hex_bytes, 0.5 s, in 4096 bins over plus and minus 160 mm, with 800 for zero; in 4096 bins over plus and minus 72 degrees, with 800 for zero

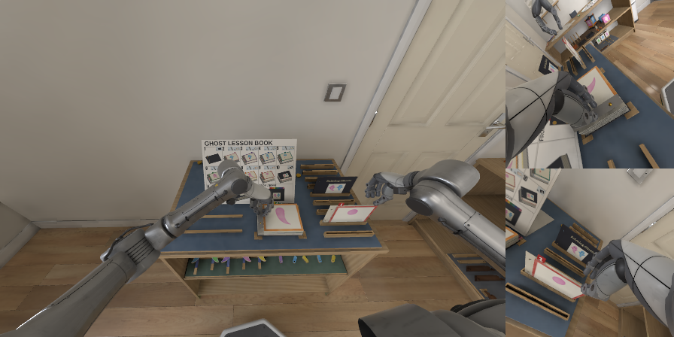R 438 488 385, 0 100 0, -2 0 100, 18, tips 16 33 134, 25 68 135, 6 68 135, -12 69 131. L 33 591 397, 0 100 0, -100 0 0, 6, tips 17 -40 134, 26 -63 136, 7 -63 136, -11 -44 71. Base. Head -12 41. Camera 1464, 0 66 75, 100 0 0

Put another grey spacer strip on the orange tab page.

800800800800800800D30800800800800800800800800800800800800800800800800800800FFF80979B7E37F684A7EE80380E7E78008007E5800800800800800
